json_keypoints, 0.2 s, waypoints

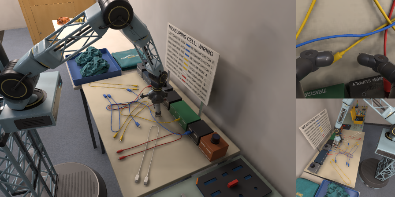R 702 120 20, 0 4 -100, 11 99 4, 38, tips 0 -32 158, 30 125 157, 0 29 160, -30 125 157. Base. Camera 413 -843 909, 19 76 -62, 97 -23 1
{"arm": {"points": [701.9, 114.3, 139.7, 699.2, 90.9, 18.5, 705.6, 148.2, 21.0], "thumb": [0.0, -31.6, 157.5], "index": [30.3, 124.5, 157.0], "middle": [0.0, 29.3, 160.2], "ring": [-30.3, 124.8, 156.7]}, "base": [0.0, 0.0, 0.000]}

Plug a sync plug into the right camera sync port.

{"arm": {"points": [700.9, 113.3, 128.4, 698.3, 90.7, 7.1, 704.8, 148.5, 10.2], "thumb": [0.0, -32.2, 157.6], "index": [30.3, 125.2, 157.2], "middle": [0.0, 29.6, 160.1], "ring": [-30.3, 125.2, 156.5]}}
